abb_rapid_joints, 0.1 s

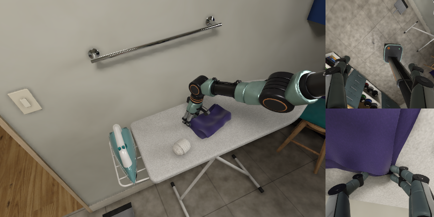R joints 31 26 40 24 -65 -90, 562 -505 898, 17 -4 -98, 36 93 2, 48, tips 0 -34 145, 12 31 146, -12 31 147. L joints 13 121 139 -60 77 -48, 314 326 1340, 0 0 -100, 0 -100 0, 126, tips 0 75 145, 12 -74 147, -12 -74 147. Torso joints 919. Camera 352 158 1635, 36 -64 -68, -91 -39 -11
T_ROB_R: MoveAbsJ [31.3,26.2,39.5,24.4,-64.5,-89.7], vmax, fine, tool0;
T_ROB_R: g_MoveTo 48.5;
T_ROB_R: Set_thumb [0.0,-34.3,145.3];
T_ROB_R: Set_index [11.5,31.0,146.2];
T_ROB_R: Set_middle [-11.5,31.5,146.6];
T_ROB_L: MoveAbsJ [12.6,120.6,139.0,-59.8,76.6,-48.1], vmax, fine, tool0;
T_ROB_L: g_MoveTo 126.1;
T_ROB_L: Set_thumb [0.0,75.1,145.4];
T_ROB_L: Set_index [11.5,-74.1,146.5];
T_ROB_L: Set_middle [-11.5,-74.1,146.5];
Set_torso [918.5];

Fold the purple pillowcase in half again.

T_ROB_R: MoveAbsJ [31.4,26.1,39.2,24.5,-64.3,-89.8], vmax, fine, tool0;
T_ROB_R: g_MoveTo 29.2;
T_ROB_R: Set_thumb [0.0,-22.5,143.2];
T_ROB_R: Set_index [11.5,23.1,145.2];
T_ROB_R: Set_middle [-11.5,22.7,145.5];
T_ROB_L: MoveAbsJ [12.5,120.9,139.0,-59.6,76.4,-48.2], vmax, fine, tool0;
